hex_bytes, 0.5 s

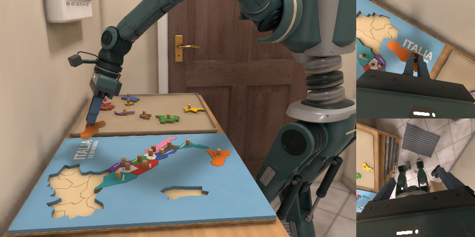R 370 44 1424, 0 100 0, 81 0 59, 110. L -225 269 801, -35 93 -13, -34 0 94, 10. Base. Camera 375, 0 32 95, 100 0 0

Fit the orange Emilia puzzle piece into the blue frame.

80080080080080080000083B2FB8A87B180B8C8FFF800800800
